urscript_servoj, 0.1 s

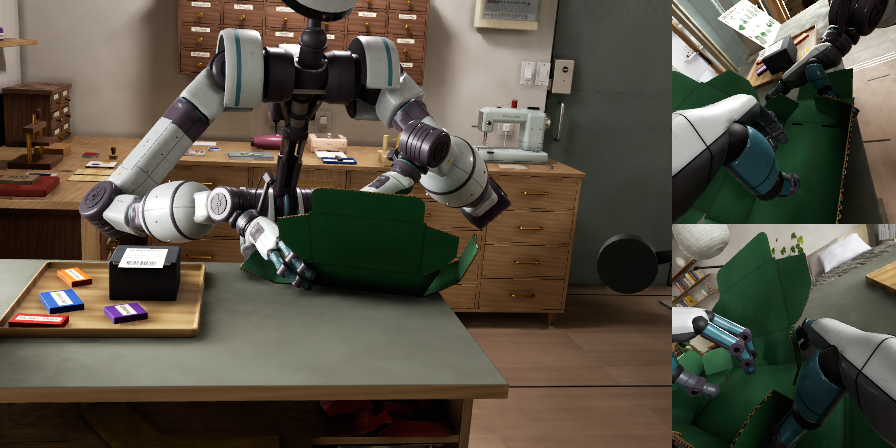R joints 39 43 -27 120 31 -39 86, 699 -109 885, 28 82 -50, 95 -32 0, 119, tips 21 -39 134, 30 155 134, 6 150 140. L joints 76 25 -43 100 67 -82 -20, 722 -16 926, 1 -1 -100, -31 95 -2, 53, tips 24 -24 153, 30 -97 155, 6 -96 154. Torso joints 435. Base. Camera 2173 -511 1361, -93 28 -24, 27 96 6
servoj([0.6827, 0.7470, -0.4632, 2.0940, 0.5415, -0.6872, 1.5001]) # right
rq_move(0) # right
set_thumb([0.021, -0.039, 0.134]) # right
set_index([0.030, 0.155, 0.134]) # right
set_middle([0.006, 0.150, 0.140]) # right
servoj([1.3282, 0.4356, -0.7444, 1.7439, 1.1688, -1.4281, -0.3489]) # left
rq_move(142) # left
set_thumb([0.024, -0.024, 0.153]) # left
set_index([0.030, -0.097, 0.155]) # left
set_middle([0.006, -0.096, 0.154]) # left
set_torso([0.435])
set_base([0.000, 0.000, 0.0000])

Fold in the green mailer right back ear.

servoj([0.6812, 0.7448, -0.4620, 2.0932, 0.5372, -0.6901, 1.5014]) # right
set_thumb([0.021, -0.036, 0.136]) # right
set_index([0.030, 0.152, 0.136]) # right
set_middle([0.006, 0.149, 0.141]) # right
servoj([1.3852, 0.4291, -0.7229, 1.7619, 1.2042, -1.4877, -0.3052]) # left
rq_move(138) # left
set_thumb([0.022, -0.021, 0.153]) # left
set_index([0.030, -0.096, 0.155]) # left
set_middle([0.006, -0.096, 0.155]) # left
set_base([0.000, 0.000, -0.0006])
